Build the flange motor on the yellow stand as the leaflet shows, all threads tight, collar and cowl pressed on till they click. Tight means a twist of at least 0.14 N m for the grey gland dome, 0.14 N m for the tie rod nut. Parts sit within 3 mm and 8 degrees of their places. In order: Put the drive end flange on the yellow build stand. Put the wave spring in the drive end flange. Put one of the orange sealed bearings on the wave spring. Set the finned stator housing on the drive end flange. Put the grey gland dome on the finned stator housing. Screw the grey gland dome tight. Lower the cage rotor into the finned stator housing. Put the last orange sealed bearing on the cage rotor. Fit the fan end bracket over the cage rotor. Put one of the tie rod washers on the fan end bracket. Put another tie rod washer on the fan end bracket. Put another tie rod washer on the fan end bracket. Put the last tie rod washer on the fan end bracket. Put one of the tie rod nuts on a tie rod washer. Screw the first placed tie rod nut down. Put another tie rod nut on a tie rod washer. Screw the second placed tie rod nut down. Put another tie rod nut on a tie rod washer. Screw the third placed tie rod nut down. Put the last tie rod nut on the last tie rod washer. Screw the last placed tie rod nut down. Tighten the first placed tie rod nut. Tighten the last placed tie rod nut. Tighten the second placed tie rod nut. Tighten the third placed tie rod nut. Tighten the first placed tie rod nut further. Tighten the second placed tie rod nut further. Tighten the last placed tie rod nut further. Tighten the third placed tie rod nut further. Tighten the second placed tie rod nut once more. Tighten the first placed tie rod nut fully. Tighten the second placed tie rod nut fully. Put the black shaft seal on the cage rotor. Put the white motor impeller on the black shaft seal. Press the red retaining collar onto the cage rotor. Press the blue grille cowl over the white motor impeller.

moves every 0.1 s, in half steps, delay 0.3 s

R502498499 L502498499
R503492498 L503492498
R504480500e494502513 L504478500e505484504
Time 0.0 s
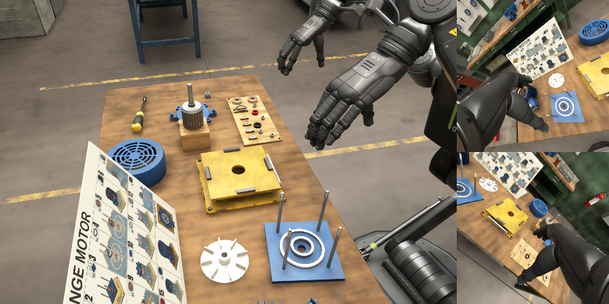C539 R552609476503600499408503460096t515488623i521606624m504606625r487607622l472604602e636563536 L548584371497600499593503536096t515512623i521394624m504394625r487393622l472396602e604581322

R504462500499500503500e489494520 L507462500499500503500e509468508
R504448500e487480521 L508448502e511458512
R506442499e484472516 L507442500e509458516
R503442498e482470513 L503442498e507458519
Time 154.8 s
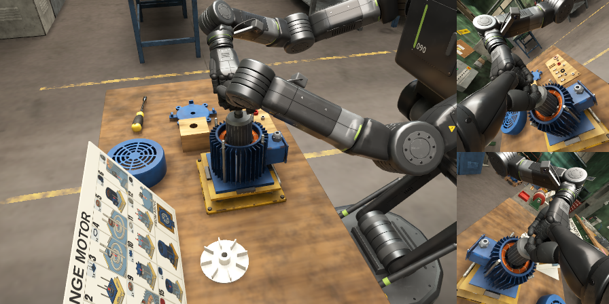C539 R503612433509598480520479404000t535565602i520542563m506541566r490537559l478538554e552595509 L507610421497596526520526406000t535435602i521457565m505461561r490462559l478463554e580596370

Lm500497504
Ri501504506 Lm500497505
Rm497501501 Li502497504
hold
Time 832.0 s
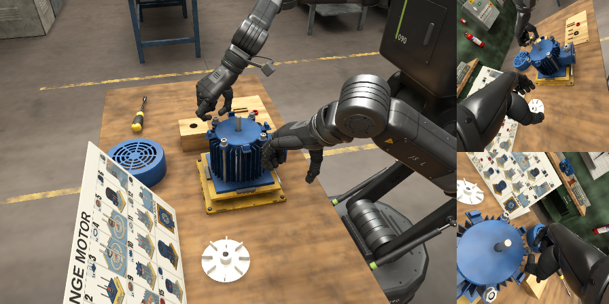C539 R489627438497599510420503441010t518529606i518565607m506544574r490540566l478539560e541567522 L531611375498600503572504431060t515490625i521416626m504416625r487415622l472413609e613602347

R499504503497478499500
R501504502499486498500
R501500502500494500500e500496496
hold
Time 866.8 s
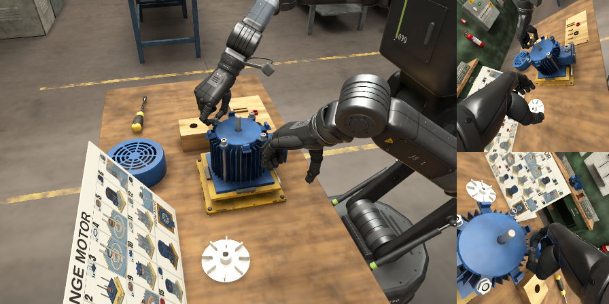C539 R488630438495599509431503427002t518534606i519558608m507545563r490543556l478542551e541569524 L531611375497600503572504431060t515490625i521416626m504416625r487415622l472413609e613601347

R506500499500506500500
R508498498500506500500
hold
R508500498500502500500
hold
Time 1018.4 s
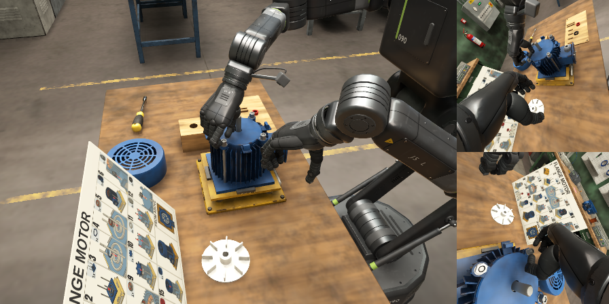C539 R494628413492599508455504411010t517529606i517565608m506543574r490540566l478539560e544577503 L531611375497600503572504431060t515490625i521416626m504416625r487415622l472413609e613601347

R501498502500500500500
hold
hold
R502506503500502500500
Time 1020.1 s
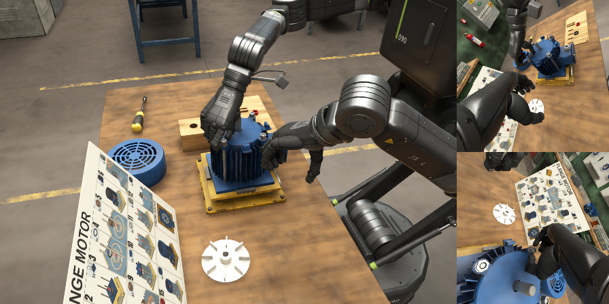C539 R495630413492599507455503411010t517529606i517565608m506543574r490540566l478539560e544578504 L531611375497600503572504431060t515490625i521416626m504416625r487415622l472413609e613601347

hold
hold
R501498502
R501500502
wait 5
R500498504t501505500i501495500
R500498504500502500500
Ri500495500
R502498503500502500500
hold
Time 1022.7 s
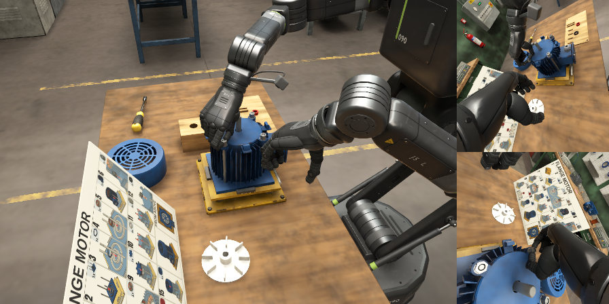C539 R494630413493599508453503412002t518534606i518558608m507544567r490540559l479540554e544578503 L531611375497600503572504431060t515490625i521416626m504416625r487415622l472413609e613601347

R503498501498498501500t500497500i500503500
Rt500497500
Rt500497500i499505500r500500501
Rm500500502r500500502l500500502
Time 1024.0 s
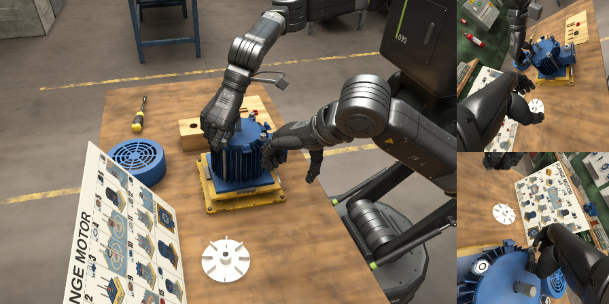C539 R495630413492599507454503411004t518533606i519561608m506543574r490540566l478539560e544578504 L531611375498600503572504431060t515490625i521416626m504416625r487415622l472413609e613601347

R501498502500502500500
Rt500504499i500495498m500500497r500500497l501501497
R504496502m500500497r500500497l501500497
Ri501496499m500500497r500500497
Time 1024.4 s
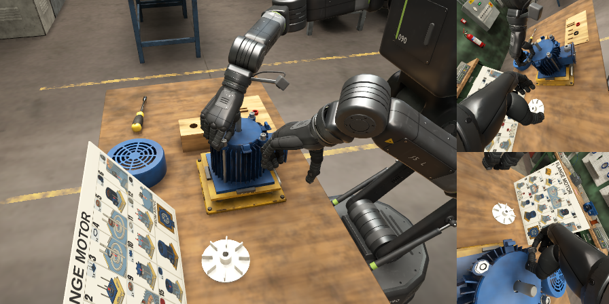C539 R495630413492599507453503412003t518533606i518559608m506543573r490540565l479539559e544578504 L531611375497600503572504431060t515490625i521416626m504416625r487415622l472413609e613601347

Rm500500497r500500497l500500498
R502498503500502500500t500505498i501494497m500500497r500500497l500500498
R502498503500506500500t501507497i501492496m500500497l500501498
R502498503500508500500m500500497r500501498
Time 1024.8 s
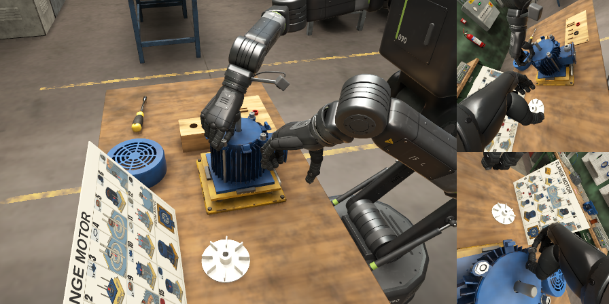C539 R495630413492599507453503412002t518534606i518559608m507544569r490540561l480539555e544578504 L531611375498600503572504431060t515490625i521416626m504416625r487415622l472413609e613601347

R500498504500510500500t501507497m500500497l500501499
Rm500501498r499501498l500501499
R500496504500504500500m500501498
Rm500501499r499501499l500501499
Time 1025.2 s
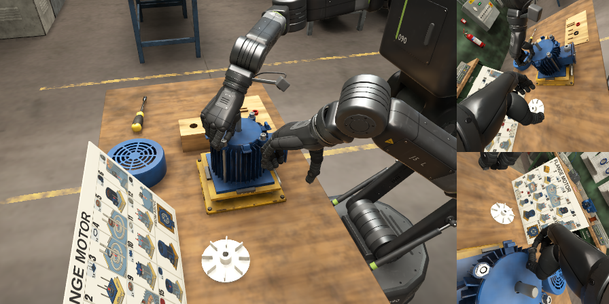C539 R495630413493599508450503414002t517534606i518558608m507544566r491540558l479540553e544578503 L531611375497600503572504431060t515490625i521416626m504416625r487415622l472413609e613601347

hold
R502498503
R502498503500502500500t501510495i502490494r500502499
R503498505500506500500i502489494
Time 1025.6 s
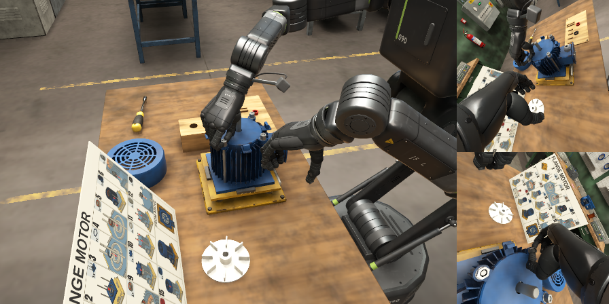C539 R495630413493599508447503415002t517534606i518558608m507545563r490542557l478541551e544578503 L531611375498600503572504431060t515490625i521416626m504416625r487415622l472413609e613601347

R503498505500508500500e500492496
R502498503500510500500t502510495
R502498503500508500500
hold
Rt501510496
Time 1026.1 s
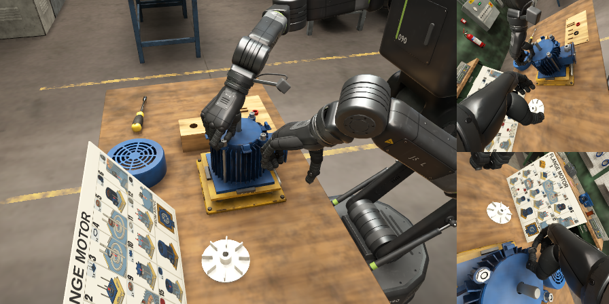C539 R495630413493599508444503417002t517535606i518558608m507545563r490543556l478541551e544577503 L531611375498600503572504431060t515490625i521416626m504416625r487415622l472413609e613601347

Rt501510496l500501500
hold
R500506507500504500500t501512494i502489494
R500506507500506500500
R500506507502508499500
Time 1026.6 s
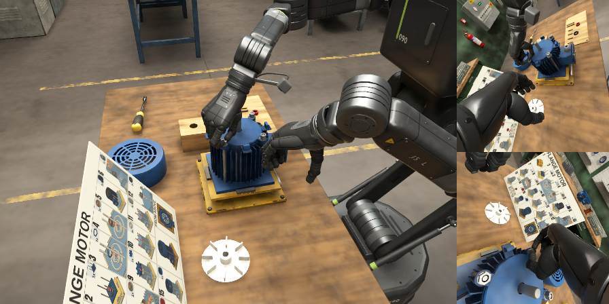C539 R495629413494599508442503419000t518535606i519556607m507545563r490544556l478542551e544576503 L532611375497600503572504431060t515490625i521416626m504416625r487415622l472413609e613601347

R501506506502510499500
R500506504500508500500
R500506504500504500500
hold
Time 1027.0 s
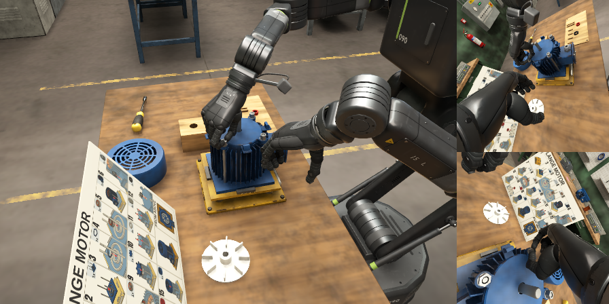C539 R495629413494599508439503421001t518535606i520557607m507545563r490544556l478542551e544576502 L531611375497600503572504431060t515490625i521416626m504416625r487415622l472413609e613601347

hold
R500506504502504499500t502515492i501487492
R501508506500508500500
R501506506500510500500
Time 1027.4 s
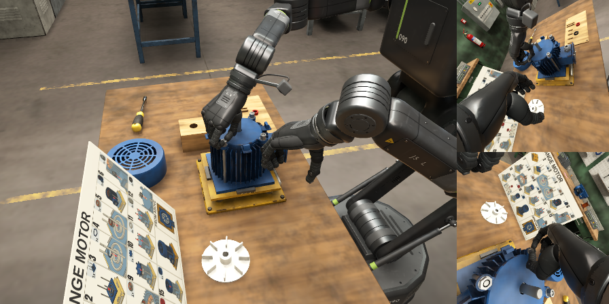C539 R495629413494600508436503423001t517535606i520557607m507545563r490544556l478542551e544576502 L532611375497600503572504431060t515490625i521416626m504416625r487415622l472413609e613601347

R501506506500510500500t503515492
hold
hold
hold
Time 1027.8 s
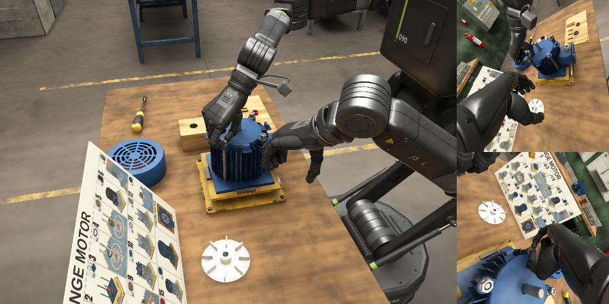C539 R495629413495600508431503427001t517535606i520557607m507545563r490544556l478542551e544576501 L531611375497600503572504431060t515490625i521416626m504416625r487415622l472413609e613601347

R501506506502508499500t503516491i501485492
R501506506502516499500
R501506506500520500500
R501506506500520500500t504516491
R501506506500514500500t503516491i502485491
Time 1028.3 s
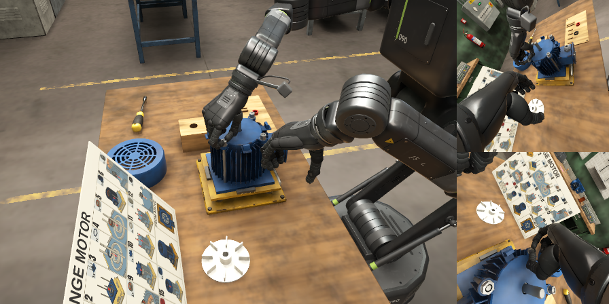C539 R495629413495599509430503429001t517535606i520557607m507545563r490544556l478542551e545576501 L531611375497600503572504431060t515490625i521416626m504416625r487415622l472413609e613601347

hold
hold
R501506506502508499500
R501506506502516499500
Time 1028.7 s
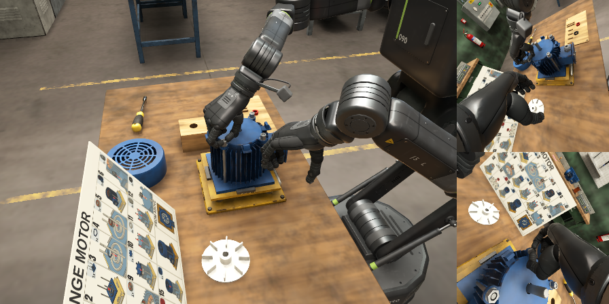C539 R495629413496600509422502438001t517535606i519557607m507545563r490544556l478542551e545576499 L532611375497600503572504431060t515490625i521416626m504416625r487415622l472413609e613601347

R502506508502522499500
R502506508500520500500
R502506508500514500500
hold
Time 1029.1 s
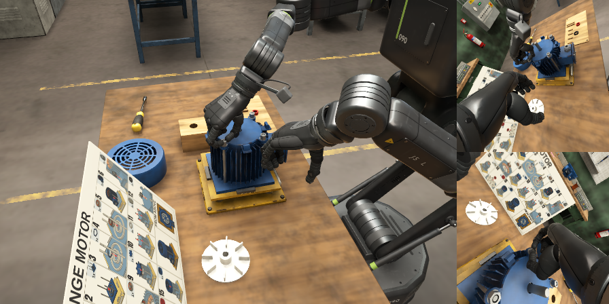C539 R495629413497599510418503443001t516535606i520557607m507545563r490544556l478542551e546575497 L531611375497600503572504431060t515490625i521416626m504416625r487415622l472413609e613601347

hold
R501502506t503512494i501488494
R501496506t501504498i500495498
R500494507t500499500i500501500
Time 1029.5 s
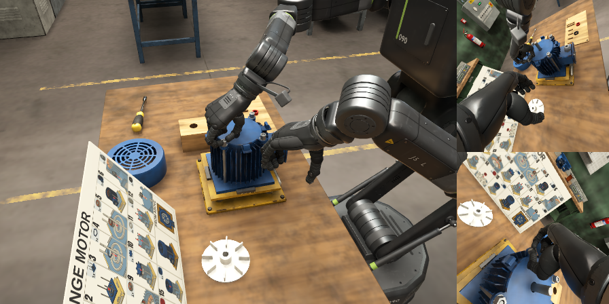C539 R495629413497599510413502450001t515535606i520557607m507545563r490544556l478542551e546575496 L531611375497600503572504431060t515490625i521416626m504416625r487415622l472413609e613601347

R498492508
R500490507t500498500i500502499
R500490504500500500500t500497501i500502500
Rt500495500i499506500m500500502r500499501l500499501
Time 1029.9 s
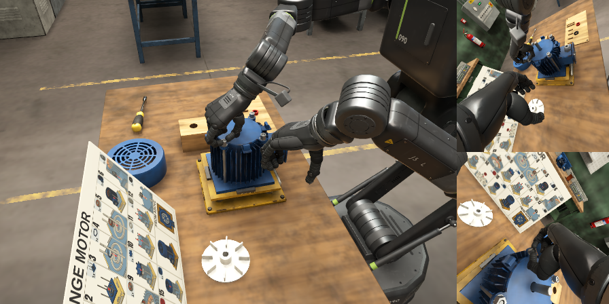C539 R495629413497599510413503450002t515535606i519558608m507545563r490544556l478542551e546575496 L531611375498600503572504431060t515490625i521416626m504416625r487415622l472413609e613601347

Rt501496500m500499505r500499502l501498504
R503496501t502498500i499504500m500500506r500499505
Ri499501500m500500506r500497505l501498505
Rm500500506r500498506l500500503
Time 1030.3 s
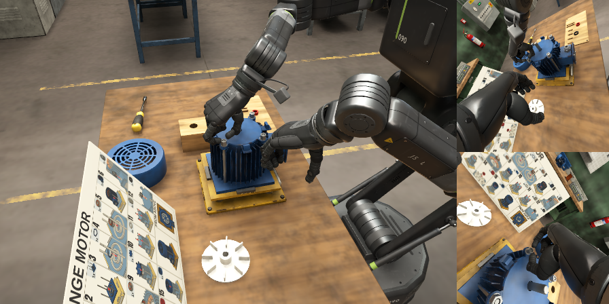C539 R494627414498599510413503450007t515531606i519561608m507545563r490543556l478542551e546574496 L531611375497600503572504431060t515490625i521416626m504416625r487415622l472413609e613601347

Rm500499505l500500503
Rr500500504l500500502
Rr500500502
R502498503500498500500r500500502e500492500
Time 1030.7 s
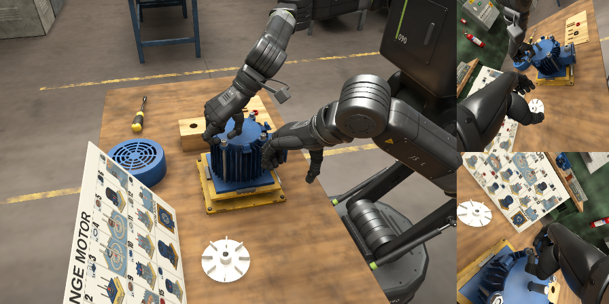C539 R495627414498599510413503450010t517529606i518565608m507544571r490540562l478540557e546574496 L531611375498600503572504431060t515490625i521416626m504416625r487415622l472413609e613601347

R502498503500490500500l501500501
R502496503500482500500
R503498501499474498500l501499501
R503498501499468498500
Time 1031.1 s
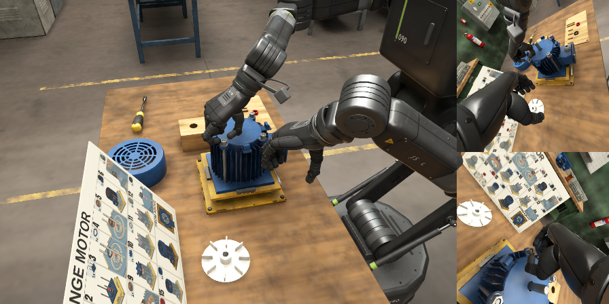C539 R495627414498599510414503450010t517529606i518565608m507543574r490540565l478540559e546574496 L531611375498600503572504431060t515490625i521416626m504416625r487415622l472413609e613601347

R503500501500466500500
R501498502498468501500
R501498502498472501500
R502498503499478498500
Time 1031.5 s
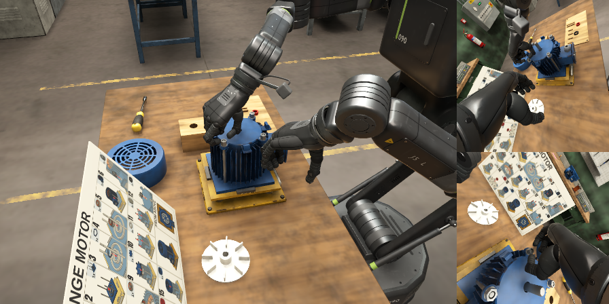C539 R495627413496599510425504434010t517529606i518565608m507543574r490540566l479539560e545574500 L531611375497600503572504431060t515490625i521416626m504416625r487415622l472413609e613601347

R502498503499486498500
hold
hold
hold
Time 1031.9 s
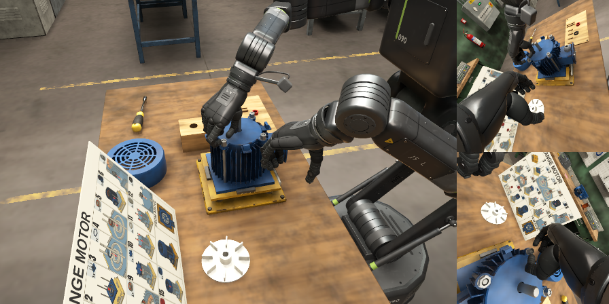C539 R495627413495599509438503422010t517529606i518565608m507543574r490540566l479539560e544576502 L531611375497600503572504431060t515490625i521416626m504416625r487415622l472413609e613601347

R503506501500502500500
R503514501500504500500
R503512501500506500500
hold
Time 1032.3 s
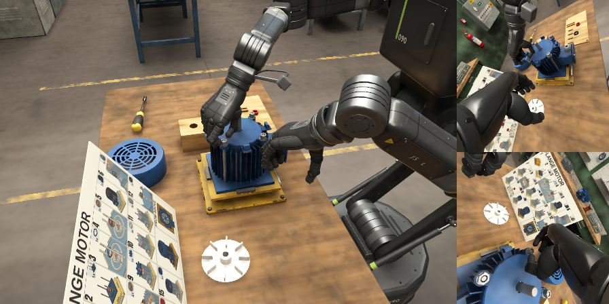C539 R495628413495600508439503421010t517529606i518565608m507543574r490540566l479539560e544576502 L531611375497600503572504431060t515490625i521416626m504416625r487415622l472413609e613601347

R502498503501504502500
hold
R503496501500500500500
hold
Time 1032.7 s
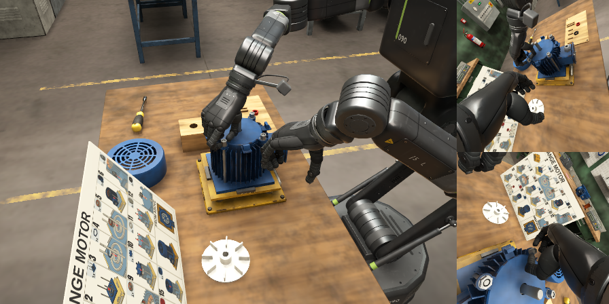C539 R495630413495599509437503423010t517529606i518565608m507543574r490540566l479539560e544577502 L531611375498600503572504431060t515490625i521416626m504416625r487415622l472413609e613601347

hold
R502498503
hold
hold
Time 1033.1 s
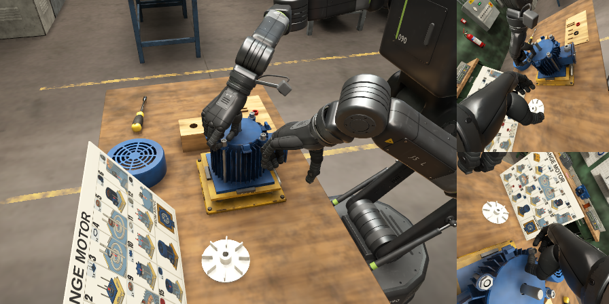C539 R495630413495599509437504423010t517529606i518565608m507543574r490540566l479539560e544577501 L531611375497600503572504431060t515490625i521416626m504416625r487415622l472413609e613601347

hold
R500498504t501503500i500497500
R501498506500502500500t500505500i500495500
Rt500505500
R502498503t500503500
R502498503500502500500t500499499i500499499r500500499
Rt501501498i501497498m500500497r500500497l500500498
Ri501496498
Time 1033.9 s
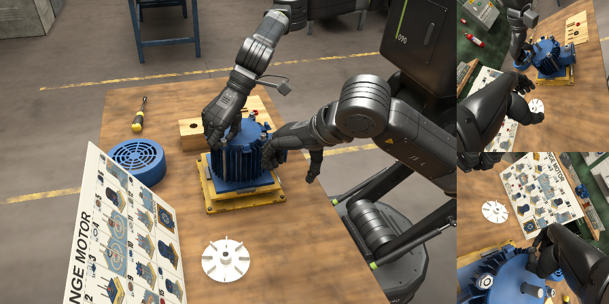C539 R495630413495599509436504423003t517534607i518561608m507543574r490540566l479539560e544577502 L531611375498600503572504431060t515490625i521416626m504416625r487415622l472413609e613601347

Rt501503499i501495498m500500497r500500497l501500497
R504498502m500500497r500500497
Rm500500497l501501497
Ri500497499l500500498
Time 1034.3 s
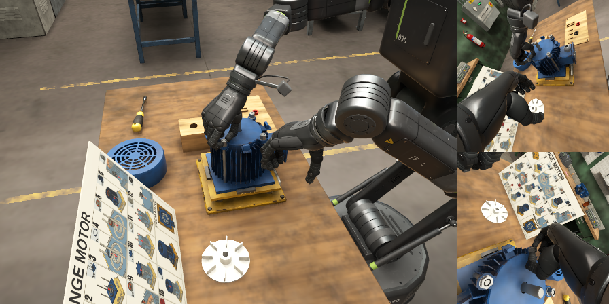C539 R495630413495599509435504424002t518534605i519560607m507543571r490540563l479539558e544577502 L531611375498600503572504431060t515490625i521416626m504416625r487415622l472413609e613601347

R504496502t500501500i500499500m500500501r500500501l500500501
R502496503498498501500t500499500i500501500m500500502
Rt500498500
R501498502500498500500t500497500i500502499
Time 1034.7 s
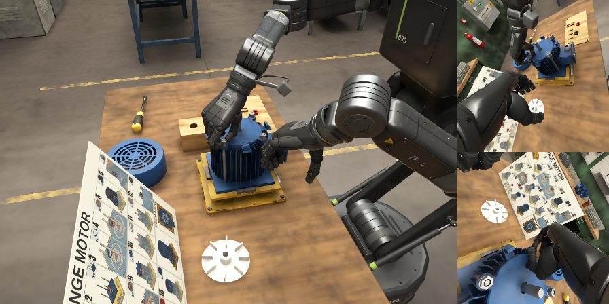C539 R495630413495599509435504424002t518535605i518560608m507543569r490540561l479539555e544577502 L531611375497600503572504431060t515490625i521416626m504416625r487415622l472413609e613601347

Rt500497500i500502499
Rt500497500i500503500
Rm500500502r500500502l500500501
Rt500498501m500500503l500500502
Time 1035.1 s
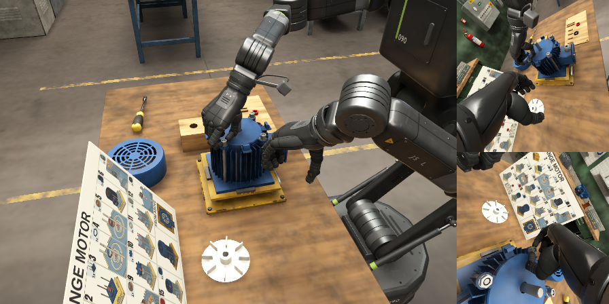C539 R495630413495599509437504423006t518532605i518562607m507543570r490540563l479539557e544577502 L531611375498600503572504431060t515490625i521416626m504416625r487415622l472413609e613601347

Ri499501500r500500502
Rm500500502r500500502
Rl500500501
R502498503
hold
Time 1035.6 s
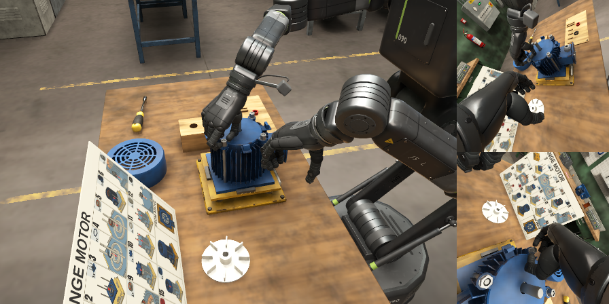C539 R495630413495599509437504423009t518530606i518565607m507543573r490540565l479539559e544577502 L531611375498600503572504431060t515490625i521416626m504416625r487415622l472413609e613601347

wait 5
Rt500505500i501496500
R504498502
Ri501496500
R502496503500502500500t500500499i500499500
Rt500501499i500498499m500500497r500500498l500501498
Rt500502498i500497498r500500497l501500497
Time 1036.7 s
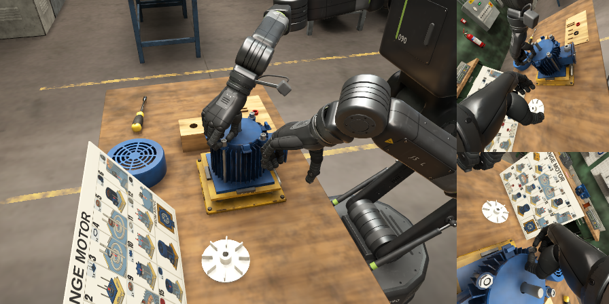C539 R495630413495599509437504423005t518533606i518562607m507543574r490540566l479539559e544577502 L531611375497600503572504431060t515490625i521416626m504416625r487415622l472413609e613601347

R502498503498502501500t500503499i500496498m500500497r500500497l501500497
Rt500503499m500500497r500500497l501501498
R502496503500500500500m500500497r500500497l500500498
Ri501496499m500500497r500500497l500500498
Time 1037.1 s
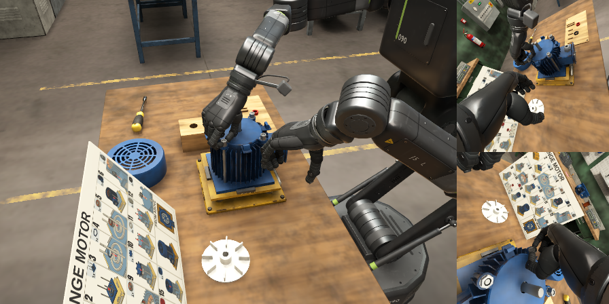C539 R495630413495599509436504423002t518535605i518560607m507543571r490540564l479539557e544577502 L531611375498600503572504431060t515490625i521416626m504416625r487415622l472413609e613601347

Rm500500497r500500497l500500498
Ri500497499
R503498501t500501500i500499500m500500501r500500501l500500501
R503498501500498500500t500499500i500501500
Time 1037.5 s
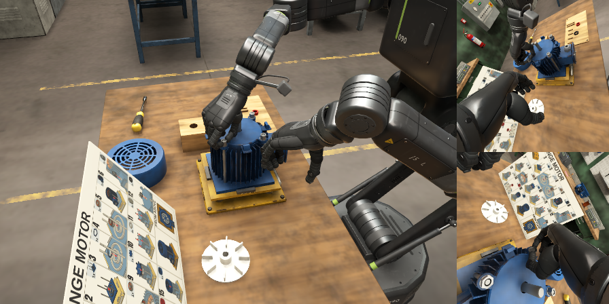C539 R495630413495599509435504424001t518536605i518560607m507543568r490540560l479539555e544577502 L531611375497600503572504431060t515490625i521416626m504416625r487415622l472413609e613601347

Rt500498500i500502500
R502498503498498501500t500497501i500502499
Rt500497500i499503499
Rt500497500i499502500m500500502r500500501l500500501
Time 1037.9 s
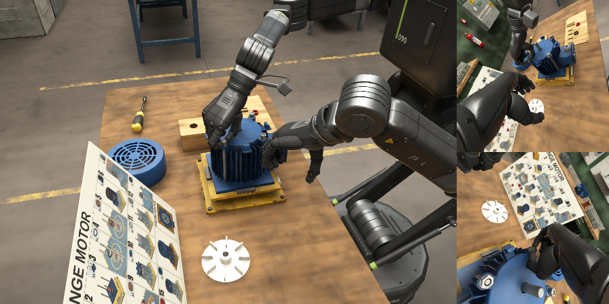C539 R495630413495599509436504423002t518535605i518561608m507543568r490540561l479540555e544577502 L531611375497600503572504431060t515490625i521416626m504416625r487415622l472413609e613601347

Rt500497500i500502501m500500504r500500502l500500502
Ri500501501m500500504r500501503l500499503
Rt500498501m500500504r500501503
Rr500500502l500500502
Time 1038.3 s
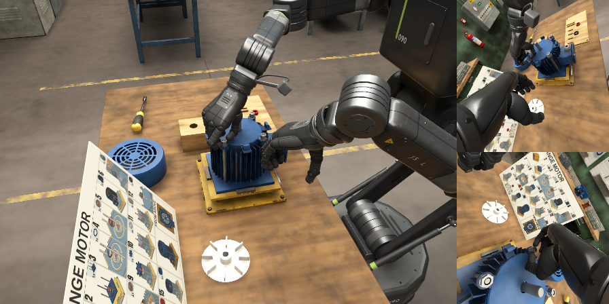C539 R495630414495600508436503423007t518531605i518564607m507543569r490540562l479540556e544577503 L531611375498600503572504431060t515490625i521416626m504416625r487415622l472413609e613601347

Rr500500502
R501498502
Rl501500501
hold
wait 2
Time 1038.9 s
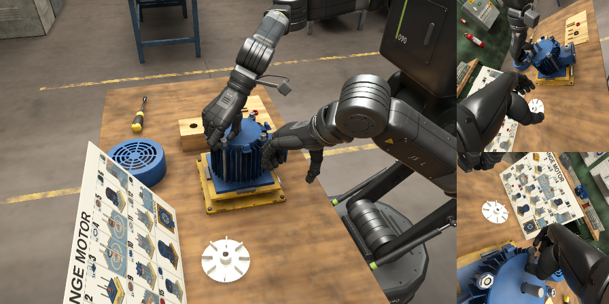C539 R495630413495600508436503423010t518529606i518565608m507543574r490540566l479539560e544577502 L531611375497600503572504431060t515490625i521416626m504416625r487415622l472413609e613601347

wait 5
R501498502
hold
hold
R502498503
hold
hold
hold
Rt500503500i500497500
R502496503t500505500i500495500
hold
R499496503500502500500t500501500i500499500
R501498502t500500499i500498499m499500499r500500499l500500499
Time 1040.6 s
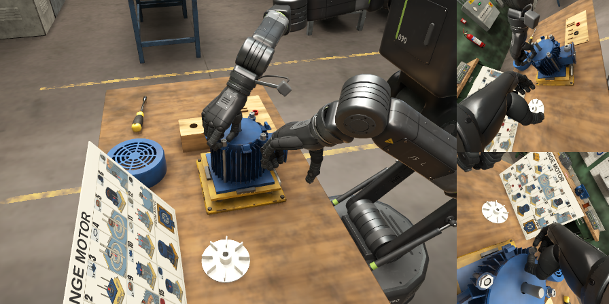C539 R495630413495600508436503423006t518531607i518562608m507543574r490540566l479539560e544577502 L531611375497600503572504431060t515490625i521416626m504416625r487415622l472413609e613601347

R502498503500502500500t500502498i501496498m500500497r500500497l500500497
Rt500503498i501495498
Rt500503499m500500497r500500497l501500497
Rt500503499m500500497r500500497l501501497
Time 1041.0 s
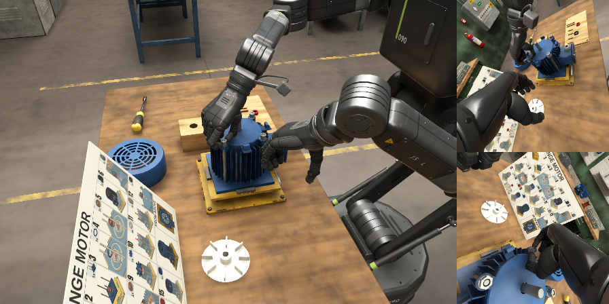C539 R495630413495600508436503423004t518533606i518560608m506543573r490540566l479539559e544577502 L531611375498600503572504431060t515490625i521416626m504416625r487415622l472413609e613601347

Ri500496498m500500497
Rt501504499i501495498m500500497r499500497l500500498
R504498502500504500500t500505498i501493497m500500497r499500497l500500498
R504498502500508500500m500500497l500500498
R502498503500510500500t500506497i501492496m500500497r500501498l500501498e501492490
